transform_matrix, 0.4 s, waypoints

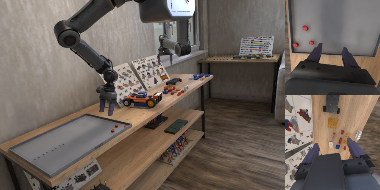R 359 -523 984, 0 0 -100, -94 -34 0, 94. L 295 270 843, 13 27 -95, 99 -5 12, 65. Base. Camera -574 986 1250, 60 -74 -29, -79 -60 -11
right matrix: 0.342 -0.940 0.000 0.359 -0.940 -0.342 0.001 -0.523 -0.001 0.000 -1.000 0.984; gripper: 0.094
left matrix: 0.017 0.992 0.129 0.295 0.961 -0.052 0.270 0.270 0.275 0.119 -0.954 0.843; gripper: 0.065
base: 0.000 0.000 0.000

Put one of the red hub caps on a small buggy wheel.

right matrix: 0.342 -0.940 0.000 0.359 -0.940 -0.342 0.001 -0.524 -0.001 -0.001 -1.000 0.984
left matrix: -0.003 1.000 -0.010 0.193 0.710 0.010 0.704 0.329 0.704 -0.005 -0.710 0.826
